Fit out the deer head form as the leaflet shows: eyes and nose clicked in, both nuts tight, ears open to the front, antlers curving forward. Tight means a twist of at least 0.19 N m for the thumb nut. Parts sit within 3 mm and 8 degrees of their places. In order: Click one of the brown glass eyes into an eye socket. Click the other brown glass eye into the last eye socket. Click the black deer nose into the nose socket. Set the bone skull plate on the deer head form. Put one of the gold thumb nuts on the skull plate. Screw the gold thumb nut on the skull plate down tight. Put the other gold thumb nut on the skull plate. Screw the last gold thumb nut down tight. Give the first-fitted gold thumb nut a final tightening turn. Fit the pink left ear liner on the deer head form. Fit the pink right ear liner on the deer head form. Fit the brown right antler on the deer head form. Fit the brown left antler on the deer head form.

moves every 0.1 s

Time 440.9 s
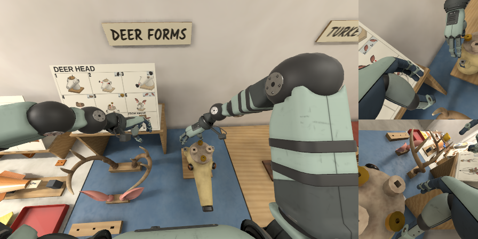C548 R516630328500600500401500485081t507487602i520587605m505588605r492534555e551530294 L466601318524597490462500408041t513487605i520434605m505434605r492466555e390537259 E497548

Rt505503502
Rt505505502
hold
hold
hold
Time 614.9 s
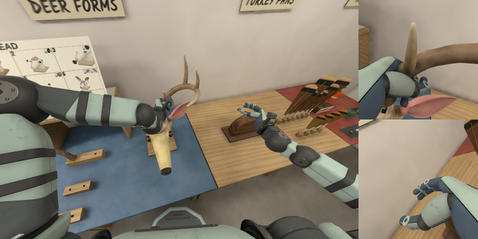C548 R575598352436514576577511563046t513510605i520569606m505568606r492534556e625587242 L492594357568541561568494427000t521457597i517469563m503474557r489480570e426537291 E497548

R478510495497487500500
R474513495496484500500
R471515495496482500500
R469516495496481500500
R469516495496480500500
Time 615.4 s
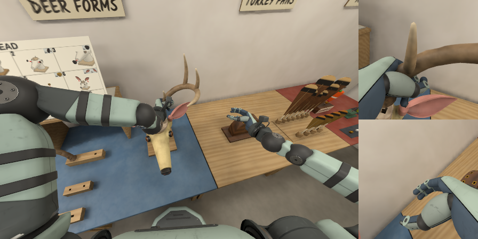C548 R561605350417518554556516581046t513510605i520569606m505568606r492534556e625579247 L492594357568541561568494427000t521457597i517469563m503474557r489480570e426537291 E497548

R469516495496480500500
R470515495497481500500
R471514496497483499500
R474512496497485500500
R480510496497489500500
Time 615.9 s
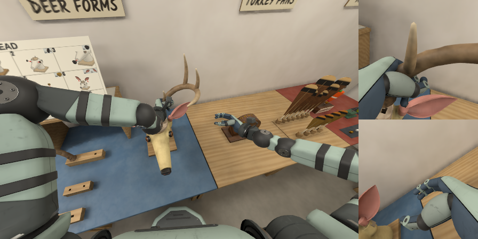C548 R546614347405521523527521594046t513510605i520569606m505568606r492534556e620566263 L492594357568541561568494427000t521457597i517469563m503474557r489480570e426537291 E497548

R486507496498492500500
R492502498
hold
hold
hold
hold
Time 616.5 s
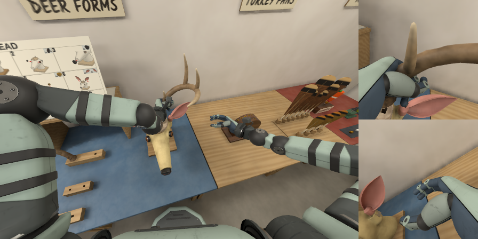C548 R542616347403521516521523595046t513510605i520569606m505568606r492534556e618565267 L492594357568541561568494427000t521457597i517469563m503474557r489480570e426537291 E497548

L500501498500502498500
R499499498 L501502497500504497500
L500502497499505498500
L500501497499504498500
L500502497
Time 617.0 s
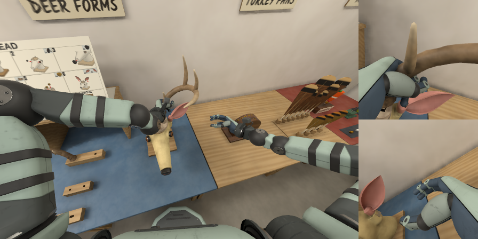C548 R542616347403521516521523595046t513510605i520569606m505568606r492534556e618565267 L493595357573539556564491423000t521457597i517469563m503474557r489480570e422539291 E497548

L500503498
L500503498
L500503499
L499503498
L498502498
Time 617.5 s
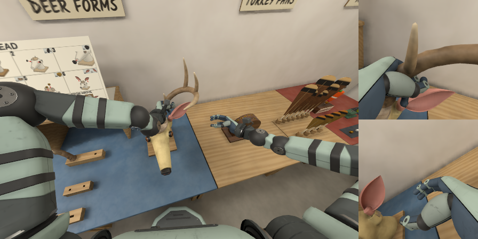C548 R542616347403521516521523595046t513510605i520569606m505568606r492534556e618565267 L493597357573539556563491423000t521457597i517469563m503474557r489480570e421540291 E497548

L499503498
L499503498
L499503498
L499502499
hold
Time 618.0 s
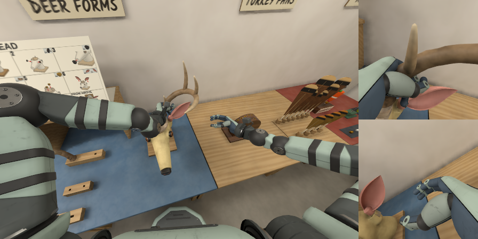C548 R542616347403521516521523595046t513510605i520569606m505568606r492534556e618565267 L493599356573539556563491423000t521457597i517469563m503474557r489480570e422541292 E497548

hold
hold
hold
hold
L499500498500501500500
L499502497500502499500
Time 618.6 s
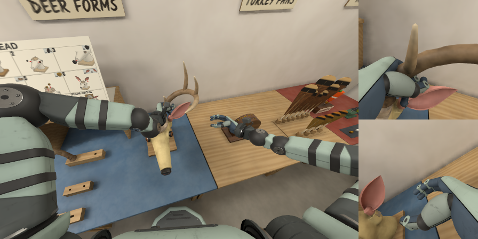C548 R542616347403521516521523595046t513510605i520569606m505568606r492534556e618565267 L493599357573539556563491423000t521457597i517469563m503474557r489480570e421542292 E497548

L499503497
L499503498500501499500
L499503499
L499504499
L499503498
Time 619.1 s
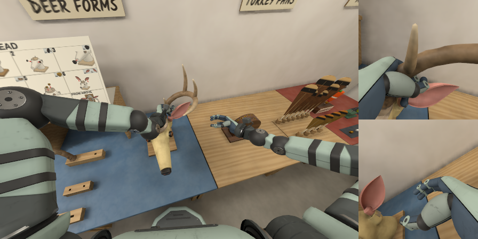C548 R542616347403521516521523595046t513510605i520569606m505568606r492534556e618565267 L493602356575538555562491422000t521457597i517469563m503474557r489480570e420543293 E497548

L499503498
L499503498
L498502499
hold
hold
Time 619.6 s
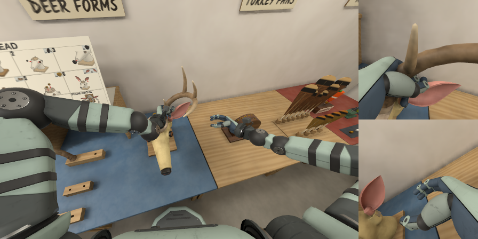C548 R542616347403521516521523595046t513510605i520569606m505568606r492534556e618565267 L493603356575538554562491422000t521457597i517469563m503474557r489480570e420544293 E497548

L499499498
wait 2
L499500498
L499501498
L499502498
L499502498
hold
